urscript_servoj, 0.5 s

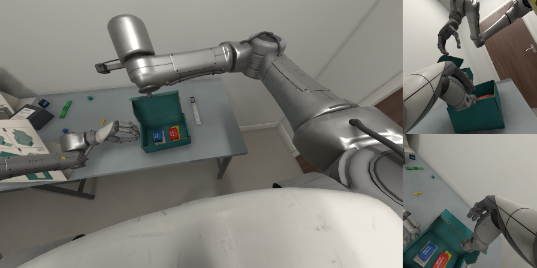R joints 81 27 -68 117 46 -98 90, 584 90 304, 4 0 -100, 98 17 4, 60, tips 12 13 134, 25 89 136, 7 89 135, -11 90 131. L joints 57 69 -109 98 32 55 35, 512 206 105, -3 -77 -64, -28 62 -73, 9, tips 17 -38 133, 25 -63 135, 7 -64 134, -11 -66 131. Torso joints 785. Base. Head -13 58. Camera 123 -13 649, 52 -13 -85, -23 -97 0
servoj([1.4069, 0.4653, -1.1836, 2.0426, 0.8103, -1.7084, 1.5690]) # right
rq_move(107) # right
set_thumb([0.012, 0.013, 0.134]) # right
set_index([0.025, 0.089, 0.136]) # right
set_middle([0.007, 0.089, 0.135]) # right
set_ring([-0.011, 0.090, 0.131]) # right
servoj([0.9873, 1.2104, -1.8974, 1.7052, 0.5641, 0.9645, 0.6087]) # left
rq_move(233) # left
set_thumb([0.017, -0.038, 0.133]) # left
set_index([0.025, -0.063, 0.135]) # left
set_middle([0.007, -0.064, 0.134]) # left
set_ring([-0.011, -0.066, 0.131]) # left
set_torso([0.785])
set_base([0.000, 0.000, 0.0000])
set_head([-0.2344, 1.0077])

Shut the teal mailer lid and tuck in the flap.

servoj([1.3358, 0.4364, -1.2609, 1.9762, 0.6917, -1.6396, 1.5732]) # right
rq_move(9) # right
set_thumb([0.009, -0.009, 0.133]) # right
set_index([0.025, 0.109, 0.136]) # right
set_middle([0.007, 0.110, 0.135]) # right
set_ring([-0.011, 0.111, 0.132]) # right
servoj([1.0227, 1.1938, -1.9195, 1.6553, 0.4359, 1.0372, 0.4683]) # left
rq_move(255) # left
set_thumb([0.017, -0.045, 0.131]) # left
set_index([0.024, -0.059, 0.134]) # left
set_middle([0.007, -0.062, 0.134]) # left
set_torso([0.784])
set_base([0.000, 0.000, -0.0003])
